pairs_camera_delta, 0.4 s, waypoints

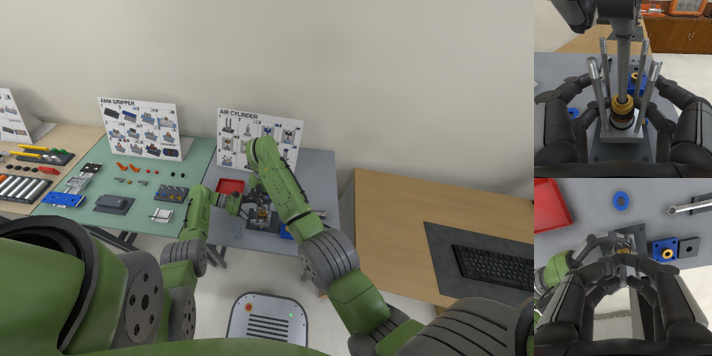R -13 73 743, 0 59 81, 95 26 -18, 0, tips 18 -6 144, 18 4 143, -18 11 146, -18 -11 146. L -20 136 802, 96 26 13, -14 80 -58, 74, tips 18 45 147, 18 -45 147, -18 -23 147, -18 22 147. Base. Camera 828, 0 -59 -81

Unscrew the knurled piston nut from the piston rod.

R: position x=+11 y=+7 z=-6 rotation rx=+0.0 ry=+25.3 rz=+34.9 thumb thumb_x=+0 thumb_y=+12 thumb_z=-7 index index_x=+0 index_y=-16 index_z=-9 middle middle_x=+0 middle_y=-23 middle_z=-12 ring ring_x=+0 ring_y=+23 ring_z=-12 | L: position x=+0 y=+0 z=+0 grip=+1 thumb thumb_x=+0 thumb_y=+0 thumb_z=+0 index index_x=+0 index_y=+0 index_z=+0 middle middle_x=+0 middle_y=+10 middle_z=-3 ring ring_x=+0 ring_y=-11 ring_z=-3 | base forward=+0 left=+0 turn_left=+0.0
